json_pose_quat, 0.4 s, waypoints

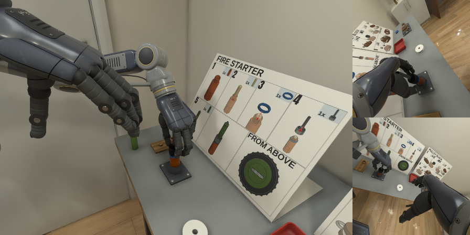R 424 -52 283, 0 0 -100, 100 0 0, 96, tips 15 -12 123, 21 106 124, 4 106 125, -13 107 122, -28 104 102. L 568 110 88, 0 1 -100, -40 92 1, 37, tips 15 -21 124, 24 -73 126, 6 -73 125, -10 -40 66, -22 -39 59. Camera 498 -287 421, 16 84 -51, 98 -20 -1
{"right": {"position": [0.424, -0.052, 0.283], "rotation": [0.000, -0.707, -0.707, 0.001], "gripper": 0.096, "thumb": [0.015, -0.012, 0.123], "index": [0.021, 0.106, 0.124], "middle": [0.004, 0.106, 0.125], "ring": [-0.013, 0.107, 0.122], "little": [-0.028, 0.104, 0.102]}, "left": {"position": [0.568, 0.110, 0.088], "rotation": [0.001, -0.202, 0.979, 0.003], "gripper": 0.037, "thumb": [0.015, -0.021, 0.124], "index": [0.024, -0.073, 0.126], "middle": [0.006, -0.073, 0.125], "ring": [-0.010, -0.040, 0.066], "little": [-0.022, -0.039, 0.059]}}

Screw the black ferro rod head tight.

{"left": {"position": [0.568, 0.109, 0.088], "rotation": [-0.001, -0.490, 0.872, 0.000], "index": [0.023, -0.074, 0.126], "middle": [0.006, -0.072, 0.125], "ring": [-0.010, -0.040, 0.065], "little": [-0.021, -0.039, 0.059]}}
